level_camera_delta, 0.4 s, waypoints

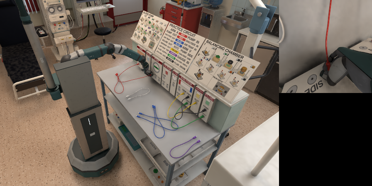R 137 1069 1556, 79 58 -19, -38 71 60, 0, tips 19 40 104, 20 50 107, 6 45 62. Base. Camera 1978, 0 64 77, 100 0 0

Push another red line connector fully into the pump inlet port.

R498495501500500500515t498486501i497521500m500499510 B500500501
